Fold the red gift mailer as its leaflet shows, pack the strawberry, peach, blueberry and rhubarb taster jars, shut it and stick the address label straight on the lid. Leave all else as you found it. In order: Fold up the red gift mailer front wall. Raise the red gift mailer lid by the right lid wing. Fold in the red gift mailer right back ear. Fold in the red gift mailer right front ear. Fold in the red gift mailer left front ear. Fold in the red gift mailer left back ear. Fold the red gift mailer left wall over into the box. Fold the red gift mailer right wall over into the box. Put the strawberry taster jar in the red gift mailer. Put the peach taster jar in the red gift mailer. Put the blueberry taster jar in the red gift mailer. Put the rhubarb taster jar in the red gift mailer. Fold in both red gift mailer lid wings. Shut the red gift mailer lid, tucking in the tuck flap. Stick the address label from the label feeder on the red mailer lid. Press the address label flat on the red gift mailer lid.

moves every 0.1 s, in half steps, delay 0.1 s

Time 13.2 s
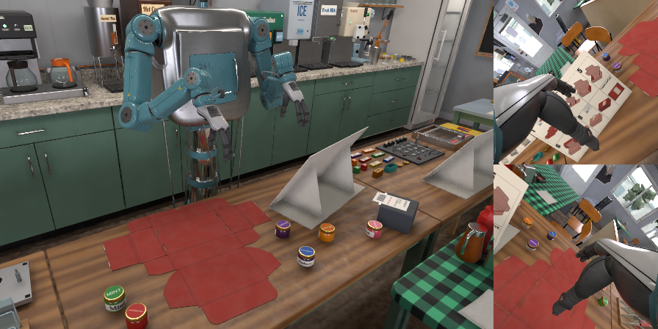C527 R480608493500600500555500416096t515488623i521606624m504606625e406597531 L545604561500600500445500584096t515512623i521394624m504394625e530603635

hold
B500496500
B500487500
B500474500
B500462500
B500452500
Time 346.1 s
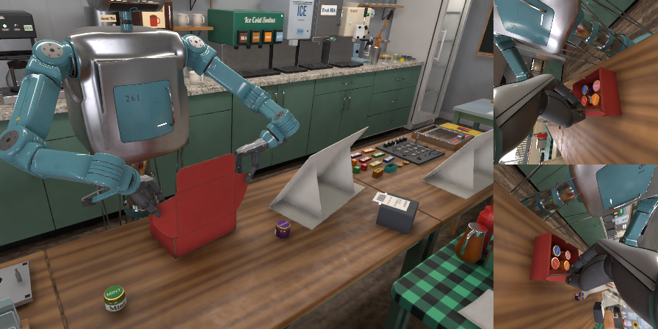C527 R443632442545589506499493600001t515537624i521549624m504557625e362591444 L500632492487589457599507484001t515463624i521451624m504443625e510589572

R500500500t504528487i497483492m500490495 L500500498t504473488i499514493m501509496
hold
hold
R500500502498502500500 L498498500500498500500
R499500510496512500500 L492498503500488498500
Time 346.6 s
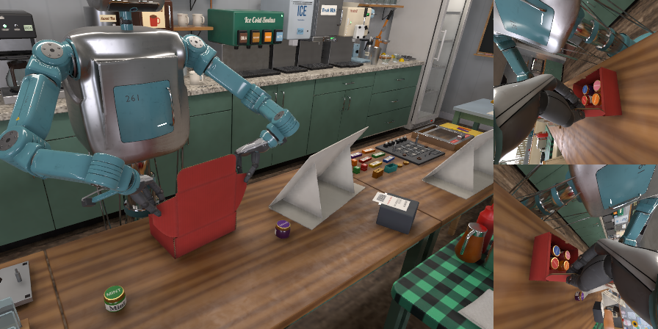C527 R443632442545589507499493600000t515537624i522547625m504556625e362591444 L500632492487589457599507484000t515462624i522452624m505444624e510589572

R496500518496522500500 L483498506498478496500
R496498522498528500500 L477498506498472496500
R498498522498528500500 L477498504500470498500
R502500522498528500500 L478498500500470498500
R504500523498530500500 L480500500498472498500
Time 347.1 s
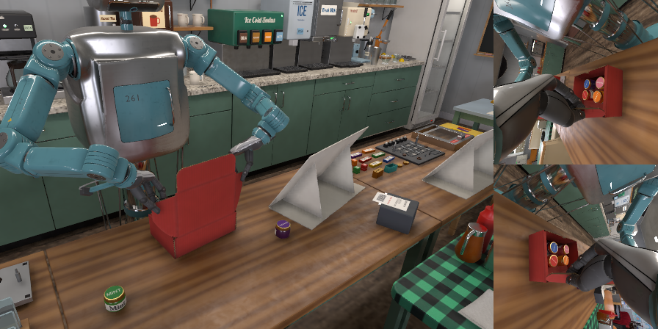C527 R442632446545589495519496598000t515537624i522547625m504554624e354594445 L497632493499590455600504505000t515462624i522452624m505445624e510591580

R504500523498530498500t504529486i497483491m501494497 L478500500498472498500
R504500523496528498500e474516515 L478500500498472498500
R506500521498528500500 L478502498500472498500
R510500521498530500500 L478502496500470500500
R510500519498532500500 L479500492500468500500
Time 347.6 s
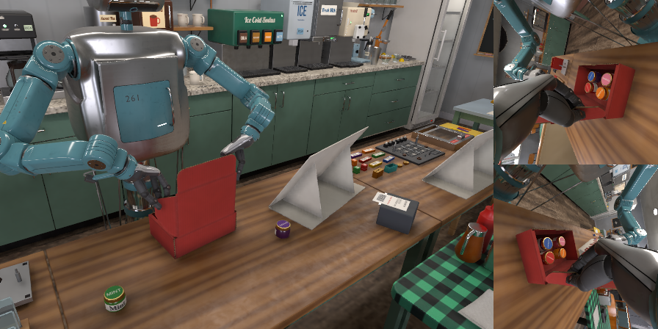C527 R443632451541589481544498590000t515537624i521548625m504553623e347597448 L492632493512589456595502530000t516462624i522451624m505447623e509592588

R510500519498532500500 L479500492500468498500m500504498
R512500517500532502500i498481490m500497499 L481500490502468498500e496506504
R514500516500532502500 L481500490502466498500
R515500514498534500500 L483500488500466500500
R515502514498532500500 L483500488500468500500
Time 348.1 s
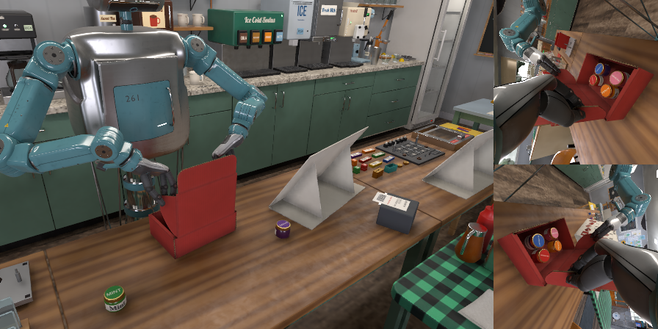C527 R445632454533589469568500573000t515538624i521549625m504552624e345600451 L488632491526589463582500557000t516462624i522451624m504447623e507594590

R509502509500520500500 L489500493500480500500
hold
Lt503473487i497516491m500502498
hold
R502502500
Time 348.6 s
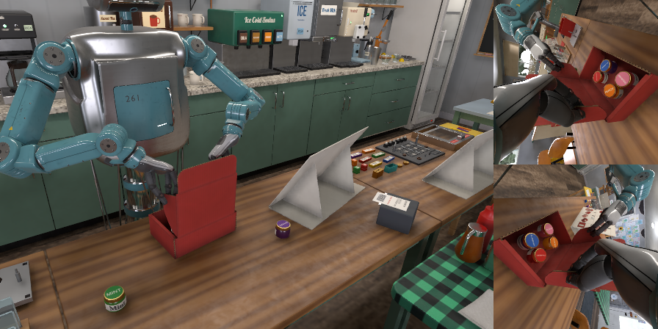C527 R446632456530589465577499564000t515538624i521549625m504552624e346603454 L486632490530589466574501567000t516462623i521450624m504447623e505597590

hold
hold
hold
R494502495500484500500t502516494i499489495m500499499 L506500505500516500500t502485495i500510496m500501500
R489502489500468500500t500502500i500499500m500499500 L513500509500532500500t500499500i500501500m500501500
R486502482500462500500t500499500i499501500m500501500 L521500510498538500500t500501500i500499500m500499500
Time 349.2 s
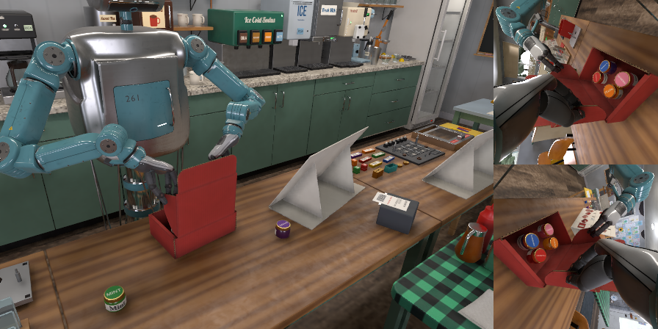C527 R446632456531589467574499567000t516538624i522549625m504552624e346602454 L486632490528589465577501564000t515461623i521449624m504447623e506596590

R486504480500462500500i499500500 L521502508498538502500t500499499i499500499m500500499
R488502479502462500500i500503501m500501500 L523502508500538502500t500499499i500500499m500499499
R492500477504462500500i500501500 L521500508502538502500m500499500
R492494481504464500500t500497499i500507499m500505500 L519492508502536502500t500504500i500493501m500493501
R491484487502470500500t500490499i500515499m500509500 L515484510500530504500t500512500i500483501m500486502
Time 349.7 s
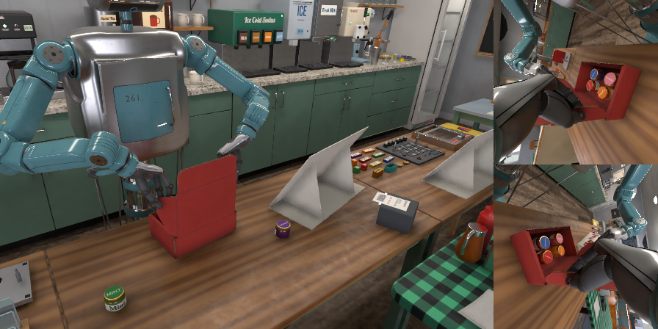C527 R443632451540589480548498588002t515535624i521551626m504553624e346597448 L491632493514589457594502534002t515464624i521448624m504445622e510591589

R485468494502480500500t500484500i500521500m500514501 L510468515500520502500t500515501i500481501m500486502
R478454500t500490501i500515501m500513502 L508456521t500510500i500488500
R476448503500500500500t500497500 L501450524500500500500t500504500m500496501
R476452503498504500500t500501500i500501500 L499454524502494500500t500499500i500501500m500500501
R486464495497494494500t500501500i500501500m500502500 L505472515501492506500
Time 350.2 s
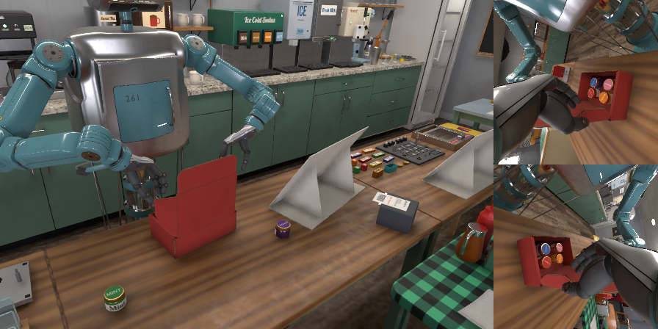C527 R439623450543589488534497594034t515522624i521570625m504569625e345592445 L493623497506589455598504520032t515477624i521429625m504430625e512587590

R498476484493478487500t500499501 L510492505501494512500t500497500m500502500
R504484476492470485500t500499500 L514506499501496514500
R506484477492468483500t500499500i500501500m500501500 L514506497499496514500t500492499i500504499m500503499
R506484479492468483500 L512506499499496514500t500497500i501504500m500503500
R506484479492470483500t500499500i500501500m500501500 L510506499500496516500t500495499i500504499m500503499
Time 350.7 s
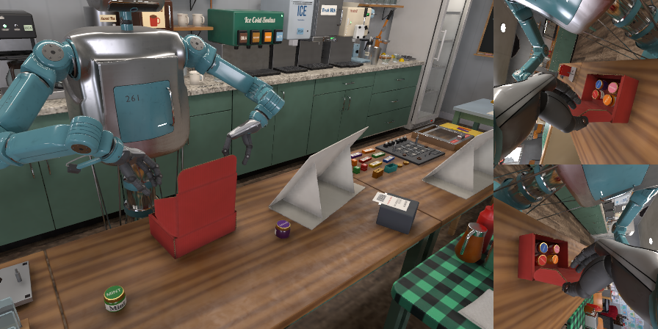C527 R438616446554584491517500599035t515522624i521571625m504572625e345589443 L495621498500590456596512525026t515473624i521432625m504432625e513586592

R506484477492470485500i500501500m500501500 L512506499500496516500t500502501i500499501m500501500
R505484474492470485500t500499500i500501500m500501500 L512506499501496514500t500498501i500502501m500503501
R506482477492470485500i500501500m500501500 L512506499501496514500m500503501
R506484479492470485500t500499500i500501500m500501500 L512506499501496514500t500497500i500502500m500501500
R512486485490468485500 L512506499499496514500t501488497i500508498m500504498
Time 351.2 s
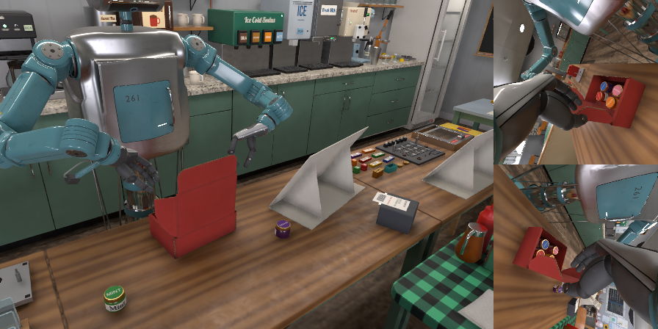C527 R440611441567574502489507599037t515521624i521573625m504573625e351587441 L498622498489589456593525528019t515470625i521435626m504436626e512588592

R519486494490468483500 L512506501499496514500t500497500i500505500m500504500
R526486505492470483500 L512506501501496514500t500496499i500503499m500502500
R531488513492470485500t500499500m500501500 L512504499501496514500t499503501i500499500
R534488518492470485500 L512504499501496514500t500501500i500501500m500501500
R536488518490470483500 L514506499501496514500t500494498i500505499m500503499
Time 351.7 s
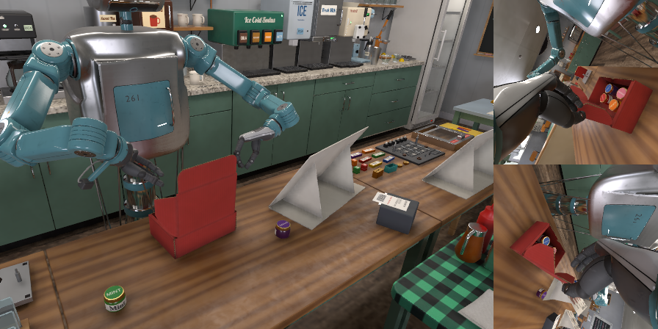C527 R446607441574565517464518591039t515520624i521574625m504574625e360585440 L501623498479587455588537531008t516464624i521441624m504440625e510590590

R536490520490470483500 L512506501501496514500t500498500i500502500m500504500
R534490520492470485500i500501500 L510504499499496514500t500498500m500501500
R534490518492468485500 L510506499499496514500t501491497i500505498m500503499
R533490515492470485500 L512506499501496514500t500500501i500502501m500504500
R521492510495482489500 Lt499501502
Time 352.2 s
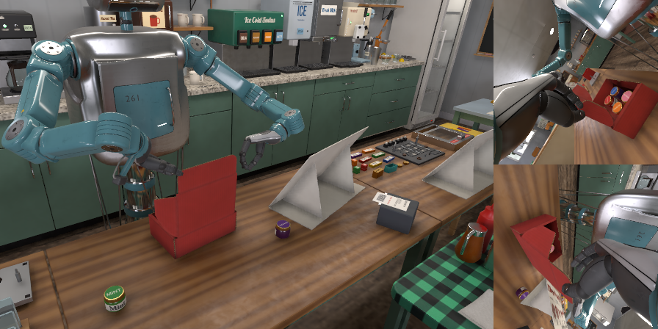C527 R455604446576556533444532576040t515520624i521574626m504575626e372583440 L503624498469583454581548534001t516460623i521444624m504443625e509592588

Lt499502502i500501501m500503501
L498500500500500500500t500497501i500505500m500504501
Lt501494498i500505498m500502499
Lt502482493i499512495m500506497
Lt503472487i498518491m501509495
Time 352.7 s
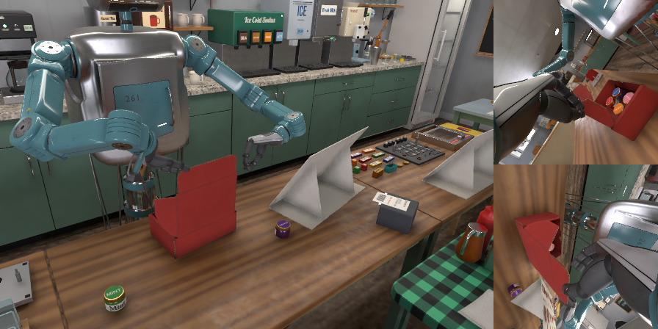C527 R457603448576553538439536571040t515520624i521575626m504575626e376582441 L504625498467582454578551535000t515459625i521448625m504449625e509592588

R500500500 Lt504472486i498519491
L500500502t504474487m500508496
hold
hold
hold
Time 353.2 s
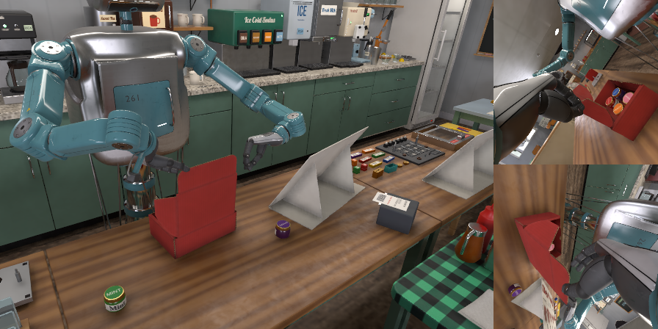C527 R458603448576553538439536571040t515520624i521575626m504575626e376582441 L504625498467582454578551535000t514454623i521449625m503452624e509592588

R512512515498500498500 Li498519491
R527524531496500498500i500499500m500499500
R535530534
R534526522500500502500t500503500i500497500m500497500
R523518512502500502500m500499500
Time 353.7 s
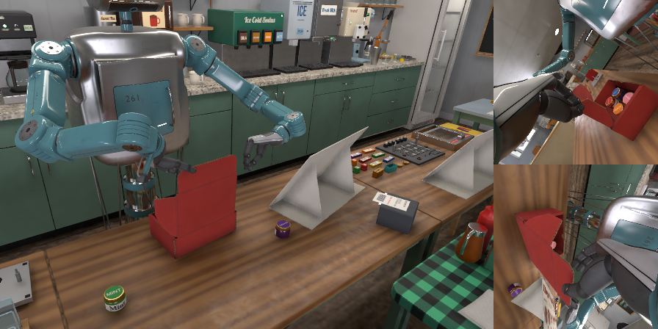C527 R462607452576553537440538570040t515520624i521574626m504574625e378584443 L504625498467582454578551535000t514453623i521448625m503452624e509592588

R513508507t501512498i500492499m500496499
Rt501500500i500499500m500499500
R502500500t501507499i500495499m500496499
Rt500497501i500501500m500499500
Ri500501500
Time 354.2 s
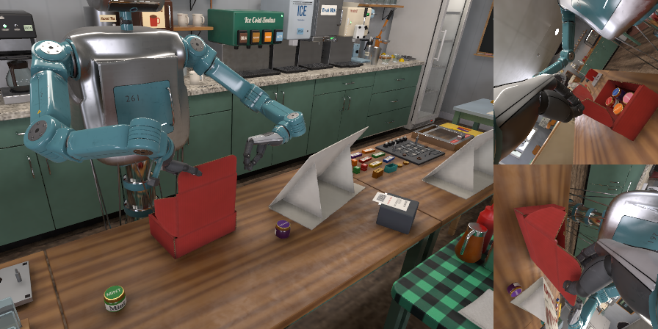C527 R466609454576553538439536570029t516526624i521569625m504570625e381584444 L504625498467582454579551535000t514453623i521448625m503452624e509592588

hold
Rt500504500i500497500m500496500
R498500502
R496500504t500505500i500496500m500496500
R496500504t499504500i500496500m500496500
R498498504t499503500i500496500m500496500
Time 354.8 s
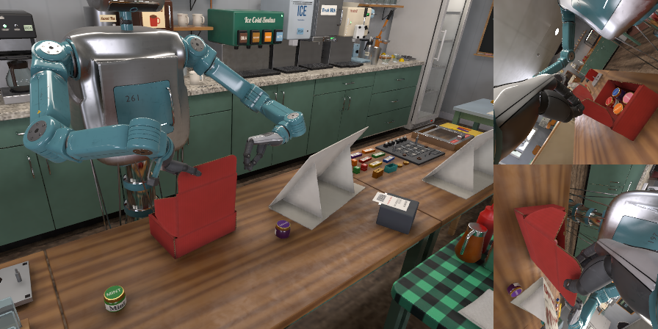C527 R465609454576553538439537570022t516529624i521566625m504566625e381584444 L504625498467582454578551535000t514453623i521448625m503452624e509592588

R498500504t500504500i500496500m500496500
R498500504t500504500i500496500m500496500
R498500504t500504500i500496500m500496500
R495500506496500496500t500504500i500496500m500496500
R491502511489500489500t500504500i500496500m500496500
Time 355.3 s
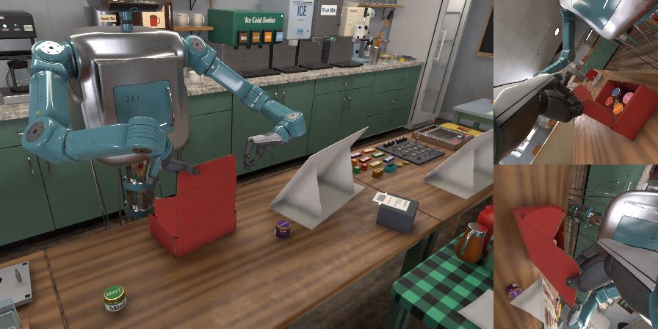C527 R465609455576553538439537571010t515534624i521559625m504559625e380585444 L504625498467582454578551535000t514453623i521448625m503452624e509592588

R484504514482500484500t500504500i500496500m500495500
R484506518478500482500t500500499i500495500m500495500
R484508516476500479500i500501500m500495500
R484510516476500479500t501509497i499497498m500500499
R484512516478500480500t502522493i499491496m500497497
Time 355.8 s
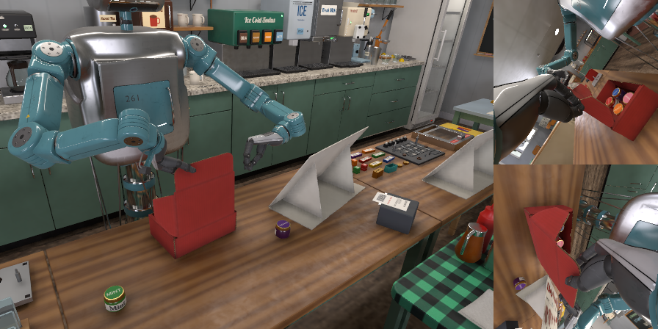C527 R462610459583548529446555563005t515534625i521555626m504552625e370589443 L504625498467582454578551535000t514453623i521448625m503452624e509592588

R484514516478500480500t503530488i499483493m500495496
R489512511482498484500t503529487i499481492m500494497
R493510505i498481491
hold
R500506496
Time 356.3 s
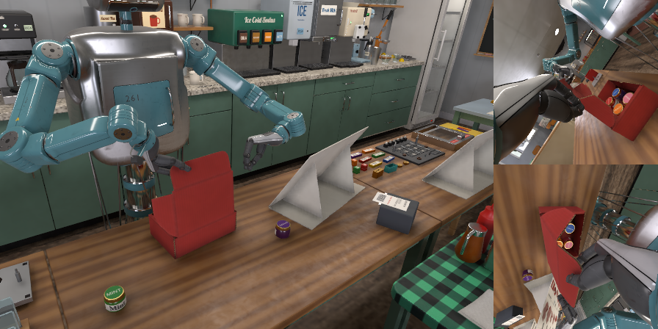C527 R459611462589539523455572552000t516539624i523554625m504549622e361592444 L504625498467582454578551535000t514453623i521448625m503452624e509592588

Rt501529486i494484492m501499499
hold
hold
hold
R494512501487502491500i491483492m500498499
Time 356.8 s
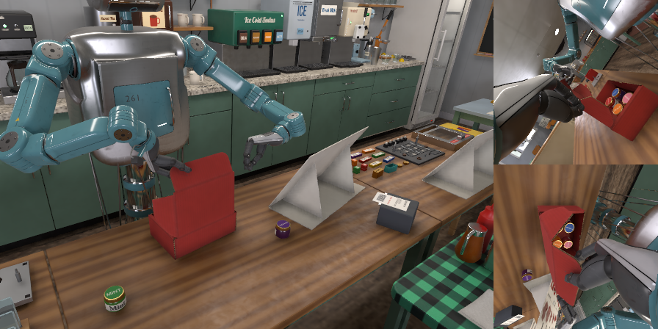C527 R459611462589539523455572553000t519538624i529553625m505549622e361593444 L504625498467582454578551535000t514453623i521448625m503452624e509592588

R489520507476502481500
R487524511472500479500
R489526509472500479500e460522520
R493528507474500479500
R495528508474500477500
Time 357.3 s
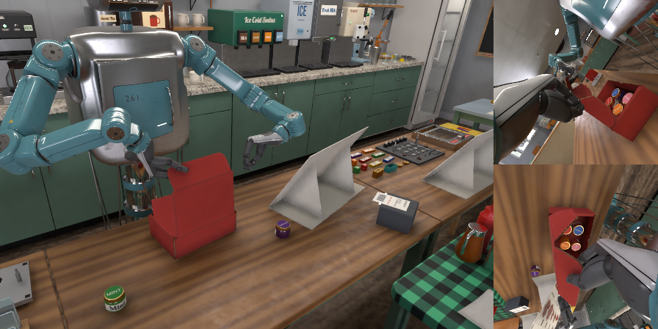C527 R457614464594529517467586539000t515539624i521553625m505550622e352596447 L504625498467582454579551535000t514453623i521448625m503452624e509592588

R493528507472500477500t504528487i499484492m500495498
R495526508472502477500
R497526506474502479500
R497528506474500479500t505528487i503487494m500494497
R500530504472500477500
